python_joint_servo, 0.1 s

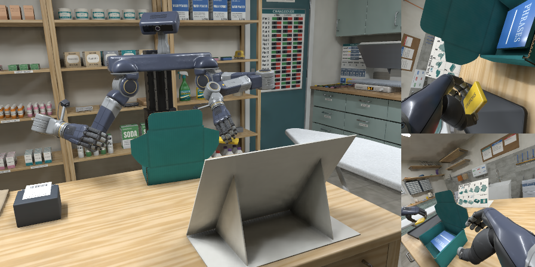R joints 76 43 -33 77 102 -102 -11, 421 -361 1035, -3 86 -52, 95 19 26, 50, tips 15 14 124, 21 79 126, 4 79 126, -12 80 122, -28 81 110. L joints 43 90 -97 123 38 -77 48, 468 135 985, 29 37 -88, -85 53 -6, 48, tips 15 -17 124, 22 -81 125, 4 -78 125, -13 -73 121, -28 -75 109. Torso joints 577. Base. Camera 1656 -460 1347, -90 36 -25, 38 93 -3
right.servo_j([1.327, 0.744, -0.573, 1.352, 1.787, -1.775, -0.195])
right.gripper.move(0.050)
right.move_thumb(0.015, 0.014, 0.124)
right.move_index(0.021, 0.079, 0.126)
right.move_middle(0.004, 0.079, 0.126)
right.move_ring(-0.012, 0.080, 0.122)
right.move_little(-0.028, 0.081, 0.110)
left.servo_j([0.746, 1.572, -1.701, 2.147, 0.659, -1.349, 0.842])
left.gripper.move(0.048)
left.move_thumb(0.015, -0.017, 0.124)
left.move_index(0.022, -0.081, 0.125)
left.move_middle(0.004, -0.078, 0.125)
left.move_ring(-0.013, -0.073, 0.121)
left.move_little(-0.028, -0.075, 0.109)
torso.move(0.577)
base.move(0.000, 0.000, 0.000)

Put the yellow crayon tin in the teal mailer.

right.move_little(-0.028, 0.082, 0.109)
left.servo_j([0.436, 1.551, -1.677, 2.043, 0.685, -1.640, 1.071])
left.gripper.move(0.033)
left.move_thumb(0.018, -0.037, 0.120)
left.move_index(0.021, -0.066, 0.123)
left.move_middle(0.005, -0.072, 0.124)
